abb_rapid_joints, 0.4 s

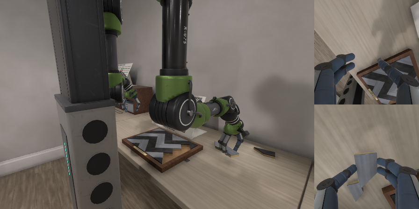R joints -6 -9 98 -20 -55 -147, 459 -212 865, -2 2 -100, -93 36 3, 43, tips 0 -30 145, 12 30 146, -12 30 147. L joints 58 -14 120 39 -104 98, 281 427 969, -3 2 -100, 82 -56 -3, 52, tips 0 35 145, 12 -34 146, -12 -34 146. Torso joints 769. Base. Camera -217 -501 1235, 61 76 -21, 78 -62 -1
T_ROB_R: MoveAbsJ [-5.5,-9.1,98.0,-19.5,-55.0,-146.8], vmax, fine, tool0;
T_ROB_R: g_MoveTo 43.1;
T_ROB_R: Set_thumb [0.0,-30.1,144.9];
T_ROB_R: Set_index [11.5,30.3,146.5];
T_ROB_R: Set_middle [-11.5,30.0,146.9];
T_ROB_L: MoveAbsJ [58.5,-14.2,120.0,39.5,-104.2,97.8], vmax, fine, tool0;
T_ROB_L: g_MoveTo 52.0;
T_ROB_L: Set_thumb [0.0,35.0,145.1];
T_ROB_L: Set_index [11.5,-34.4,146.2];
T_ROB_L: Set_middle [-11.5,-33.8,146.3];
Set_torso [769.3];
Set_base [0.0,0.0,0.0];

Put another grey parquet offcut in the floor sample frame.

T_ROB_R: MoveAbsJ [-11.5,-8.1,97.1,-31.5,-65.7,-122.1], vmax, fine, tool0;
T_ROB_R: g_MoveTo 28.6;
T_ROB_R: Set_thumb [0.0,-22.2,143.3];
T_ROB_R: Set_index [11.5,23.5,145.4];
T_ROB_R: Set_middle [-11.5,22.3,145.6];
T_ROB_L: g_MoveTo 52.2;
T_ROB_L: Set_thumb [0.0,34.5,145.1];
T_ROB_L: Set_index [11.5,-34.0,146.3];
T_ROB_L: Set_middle [-11.5,-33.5,146.4];
Set_base [0.0,-0.1,0.0];
